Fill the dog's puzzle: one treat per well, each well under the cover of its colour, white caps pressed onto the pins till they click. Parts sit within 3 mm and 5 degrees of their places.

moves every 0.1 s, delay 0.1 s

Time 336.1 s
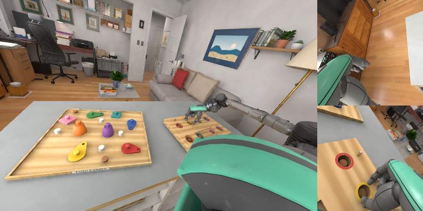C528 R571592387500600500416500554016t514525624i515568626m506543571r490541562l478540556e608531294 L401508228500600499582500443096t515512623i521394624m504394625r487393622l472396602e409518155 E445520

R466482496500499500500r500500502
R452486496500497500500r500500502l500500502
R445491495500496501500r500499501
R442494495500497501500r500499501
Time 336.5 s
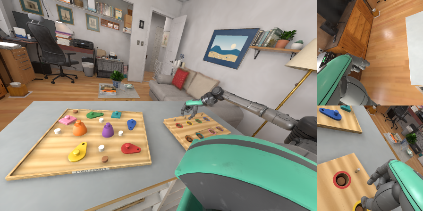C528 R561584387500600500415500553016t514525624i515568626m506543574r490541565l478540557e607528295 L401508228500600499582500443096t515512623i521394624m504394625r487393622l472396602e409518155 E445520

R442495494500497500500l501500501
R442496494500496500500
R442497494500496501500
R442498494501496501500
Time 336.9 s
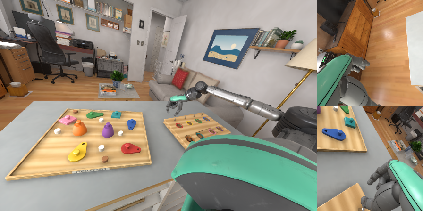C528 R537581384501600500413501549016t514525624i515568626m506543574r490540566l479539559e602526303 L401508228500600499582500443096t515512623i521394624m504394625r487393622l472396602e409518155 E445520

R443498494501496500500
R443498495500496500500
R443499495500497501500
R443500494500497501500
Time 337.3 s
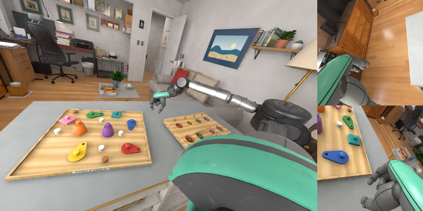C528 R509580382500600500410501543016t514525624i515568626m506543574r490540566l479539559e594528314 L401508228500600499582500443096t515512623i521394624m504394625r487393622l472396602e409518155 E445520

R442500494501496501500
R442500494501496500500
R443501494501497500500
R443501494500497501500
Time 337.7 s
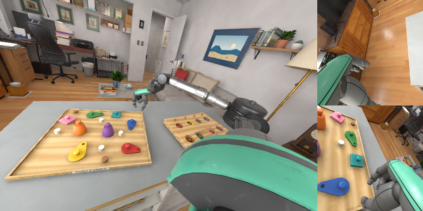C528 R484580380500600500407500538016t514525624i515568626m506543574r490540566l479539559e581536327 L401508228500600499582500443096t515512623i521394624m504394625r487393622l472396602e409518155 E445520

R443501494500496501500e444525524
R443502494501496500500e440520520
R442502494501496500500
R442503494501497501500
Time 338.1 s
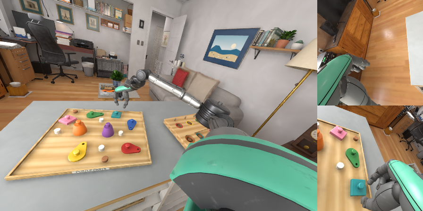C528 R460580377500600499406500533016t514525624i515568626m506543574r490540566l479539559e561545336 L401508228500600499582500443096t515512623i521394624m504394625r487393622l472396602e409518155 E445520

R443504494501497501500
R444506494501496500500
R443507494501496500500
R443508494501496501500
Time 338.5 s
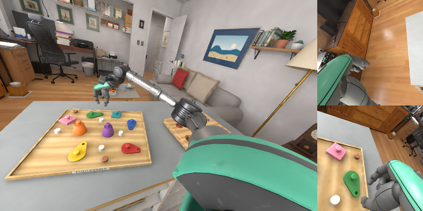C528 R435582375500600499404501528016t514525624i515568626m506543574r490540566l479539559e537550339 L401508228500600499582500443096t515512623i521394624m504394625r487393622l472396602e409518155 E445520

R445509494501497501500
R452512494501497501500
R461514495
R476514496501499501500
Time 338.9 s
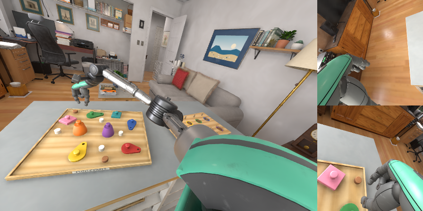C528 R412586373500600499403501523016t514525624i515568626m506543574r490540566l479539559e513550333 L401508228500600499582500443096t515512623i521394624m504394625r487393622l472396602e410518155 E445520

R489513497501499500500
R498508499
hold
hold
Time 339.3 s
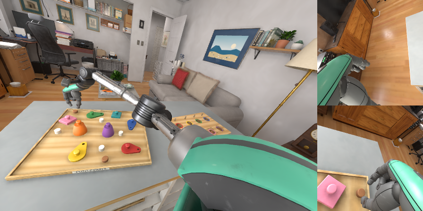C528 R404591372501600500402501522016t514525624i515568626m506543574r490540566l479539559e503550329 L401508228500600499582500443096t515512623i521394624m504394625r487393622l472396602e410518155 E445520

hold
hold
R503510498
R503519498
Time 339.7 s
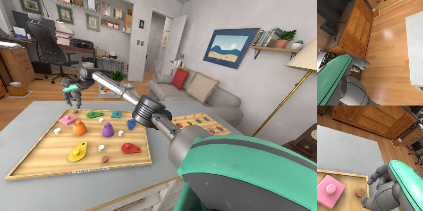C528 R404591372500600500402500522016t514525624i515568626m506543574r490540566l479539559e504550329 L401508228500600499582500443096t515512623i521394624m504394625r487393622l472396602e410518155 E445520

R502521498
R502514498500500501500
R503507498
hold
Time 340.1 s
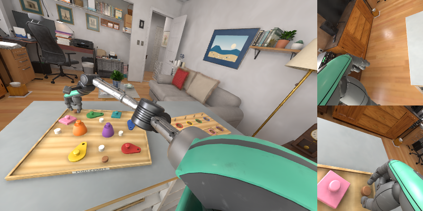C528 R404599372500600500402500522016t514525624i515568626m506543574r490540566l479539559e504553328 L401508228500600499582499443096t515512623i521394624m504394625r487393622l472396602e410518155 E445520

hold
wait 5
Rt501505500i500494500
hold
Rt500505500i500494500
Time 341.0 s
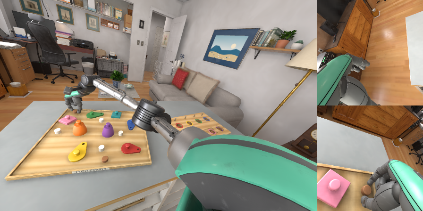C528 R404599372500600500402500522012t515527624i515566626m506543574r490540566l479539559e504553328 L401508228500600499582500443096t515512623i521394624m504394625r487393622l472396602e410518155 E445520

Rt500505500i500494500
Rt500503499i500495499
Rt501507498i501492497m500500498r500500497l500500498
R503495497t501508497i502491496m500500497
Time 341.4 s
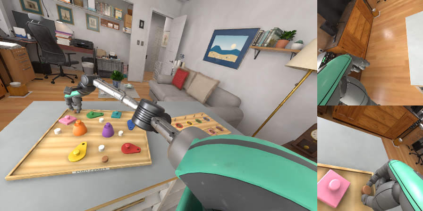C528 R404599372500600500402500522008t515530625i515563626m506543574r490540566l479539559e504553328 L401508228500600499582500443096t515512623i521394624m504394625r487393622l472396602e410518155 E445520

R503486497t501511497i502490497m500500497r500500497l501500497
R510477499500501500500m500500497r500500497e500488502
R523472501500502500500i501491498m500500497r500500497l501501498
R538473505500503500500t501510498m500500497r500500497l500500498
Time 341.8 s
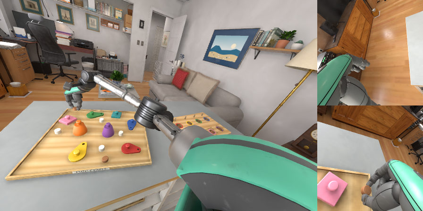C528 R406592373500600500403500523008t515530624i516562626m506544570r490540562l479540556e506551330 L401508228500600499582499443096t515512623i521394624m504394625r487393622l472396602e410518155 E445520

R549479506500503500500
R556485507500504500500m500500497r500500497l500500498
R559488507499504500500
R560491507499505500500
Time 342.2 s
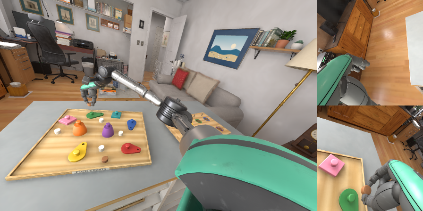C528 R426584376500600501404499528007t515530624i516562626m506544567r490540559l479540554e525551337 L401508228500600499582499443096t515512623i521394624m504394625r487393622l472396602e409518154 E445520

R560493507499505500500i501490497m500500497r500501498l500501498
R560494507499505500500e547493499
R560495507499504499500e545489496
R560496507499504499500m500501499r499501499l500501499
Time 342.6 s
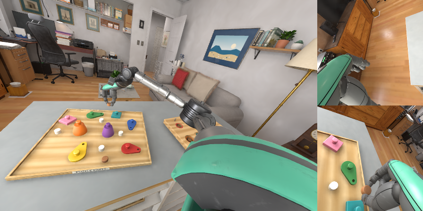C528 R450581379499600501406499534007t515530624i515562626m506544564r490541557l478541552e549549338 L401508228500600499582499443096t515512623i521394624m504394625r487393622l472396602e409518155 E445520

R560497507499505500500
R560497508500505500500
R560497508500505500500r500502499
R560498507499504500500
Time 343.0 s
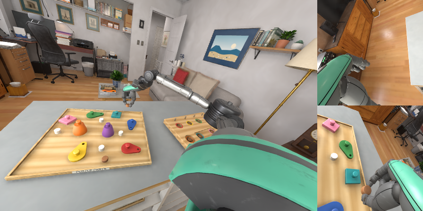C528 R475579382499600501409499541008t515530624i515562626m507545563r490541556l478542551e571542333 L402508228500600499582499443096t515512623i521394624m504394625r487393622l472396602e409518155 E445520

R560499507499504500500
R559499507500505499500
R559500507500505499500
R559500507500505500500
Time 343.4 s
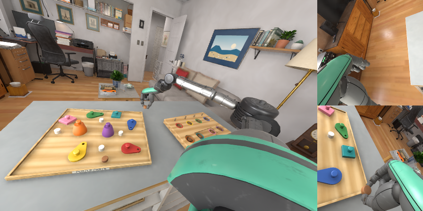C528 R496578385500600500411499546008t515530624i515562626m507545563r490543556l478542551e587532322 L401508228500600499582499443096t515512623i521394624m504394625r487393622l472396602e409518155 E445520

R559501507500504500500
R559501507500504500500e515496482
R559502507499505500500
R559502507499505500500
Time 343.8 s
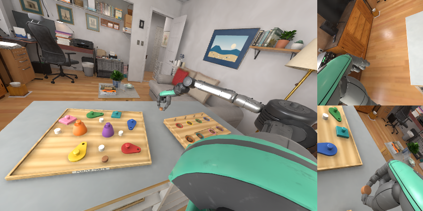C528 R524579389499600501415499553008t515530624i515562626m507545563r490543556l478542551e597526311 L401508228500600499582499443096t515512623i521394624m504394625r487393622l472396602e410518155 E445520

R559503507500505499500
R559504507500505499500
R559505507500505500500
R559505507500504500500
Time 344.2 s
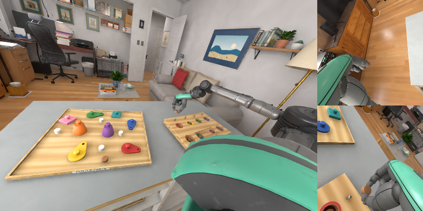C528 R548580392499600500419499559008t515530624i515562626m507545563r490543556l478542551e603526302 L401508228500600499582499443096t515512623i521394624m504394625r487393622l472396602e410518155 E445520

R559506507500504499500
R558508507500505499500
R558510506500505500500
R554512506500505500500
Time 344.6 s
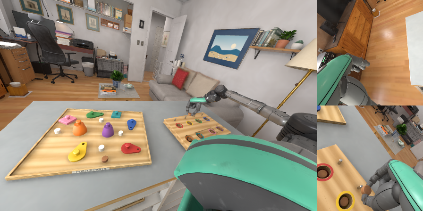C528 R572582396500600501423499564008t515530624i515562626m507545563r490543556l478542551e605528298 L401508228500600499582500443096t515512623i521394624m504394625r487393622l472396602e409518155 E445520

R547515506500504500500
R534516504
R520515502500501499500
R510511501
